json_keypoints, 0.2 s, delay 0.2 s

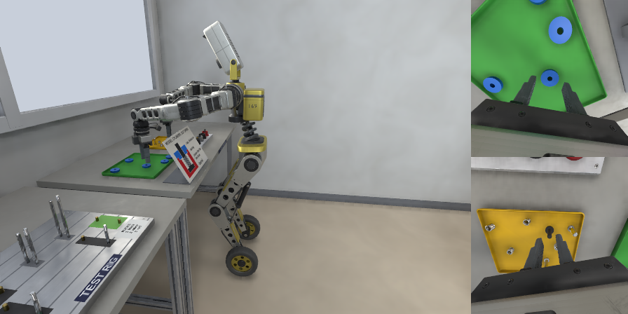R 437 51 72, 0 0 -100, -25 97 0, 26. L 415 400 49, 0 0 -100, -70 71 0, 52. Base. Camera -151 1414 449, 12 -93 -34, -99 -13 0
{"right": {"points": [437.5, 50.7, 192.0, 443.2, 28.6, 71.9, 431.6, 72.9, 72.0]}, "left": {"points": [415.4, 400.2, 169.3, 389.8, 425.8, 49.3, 440.8, 374.4, 49.3]}, "base": [0.0, 0.0, 0.000]}

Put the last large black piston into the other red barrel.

{"right": {"points": [437.5, 50.7, 186.4, 443.8, 28.8, 66.4, 432.2, 73.1, 66.5]}, "left": {"points": [415.3, 400.2, 169.3, 389.8, 425.8, 49.3, 440.7, 374.4, 49.4]}}
